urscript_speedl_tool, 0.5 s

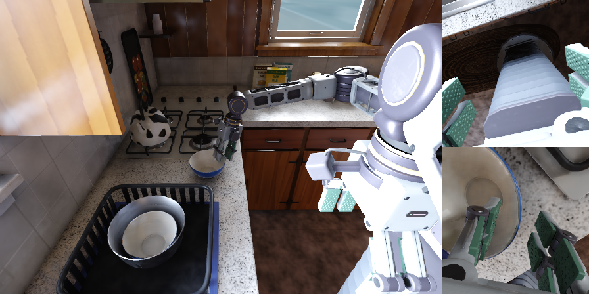R 7 573 754, -23 97 -12, 85 26 45, 45. L 179 287 174, 0 100 0, 0 0 100, 112. Camera 643, 0 58 82, 100 0 0

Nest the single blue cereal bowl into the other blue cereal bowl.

speedl(in_tool([0.002, 0.000, 0.002, 0.00, 0.00, 0.00]), a=5) # right
rq_move(254) # right
speedl(in_tool([0.000, 0.000, 0.000, 0.00, 0.00, 0.00]), a=5) # left
rq_move(0) # left
